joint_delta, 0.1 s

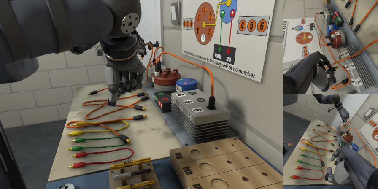R joints 36 82 -33 114 117 -74 -42, 390 -308 144, -16 6 -99, 34 94 0, 12, tips 17 28 107, 17 66 108, 6 43 74, -10 40 66, -22 39 60. L joints 44 50 -49 127 24 -63 -19, 569 181 162, 75 35 -57, -42 91 0, 4, tips 19 -33 107, 18 -57 108, 7 -45 63, -10 -43 56, -22 -42 50. Torso joints 705. Base. Camera 372 -721 321, 18 91 -37, 98 -21 -6

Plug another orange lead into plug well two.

R500500500500500499500501t500500500i500500500m500500500l500500500 L516476488427459560468496t503476484i505521485m500500500r500500500l501501500
